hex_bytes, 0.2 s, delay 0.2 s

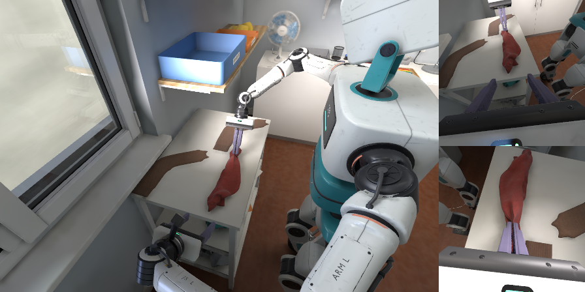R 62 724 776, -16 85 -51, -95 0 30, 4. L -83 656 366, 29 62 73, 93 -1 -36, 84. Base. Camera 1545, -2 66 75, 100 2 0

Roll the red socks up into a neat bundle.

7E380E787800800800FF280080080080080080058D800800800
